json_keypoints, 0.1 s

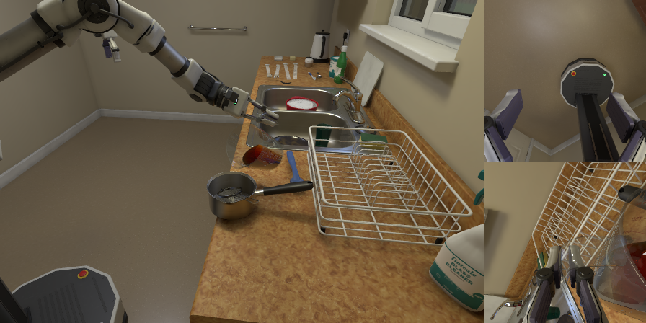R 763 -480 218, 59 -73 -35, -61 -11 -78, 8. L 564 248 280, 0 0 -100, 0 -100 0, 96. Camera 242 -1002 537, 53 66 -53, 79 -62 1
{"right": {"points": [692.3, -392.5, 260.7, 771.7, -478.0, 229.3, 754.5, -481.2, 207.2]}, "left": {"points": [564.6, 247.6, 400.0, 564.3, 189.8, 279.9, 564.3, 305.8, 280.1]}}

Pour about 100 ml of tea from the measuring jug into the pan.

{"right": {"points": [695.5, -383.5, 250.3, 772.9, -469.8, 217.7, 761.2, -471.9, 201.6]}, "left": {"points": [563.9, 247.7, 400.2, 563.8, 189.7, 280.2, 563.8, 305.7, 280.2]}}
